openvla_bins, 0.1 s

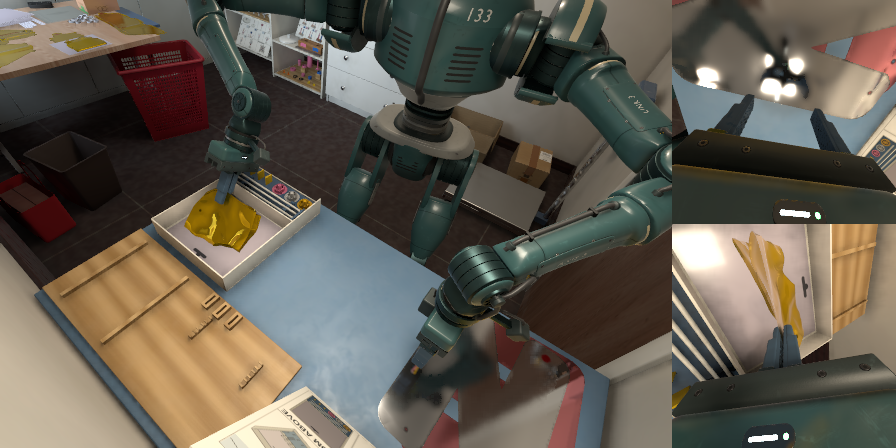R -251 -59 719, -39 86 32, -47 12 -88, 2. L 168 204 569, -7 67 74, -63 54 -55, 80. Base. Camera 1371, 8 -67 -74

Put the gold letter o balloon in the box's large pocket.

130 130 135 128 128 128 0 128 128 128 128 128 128 185 128 128 128
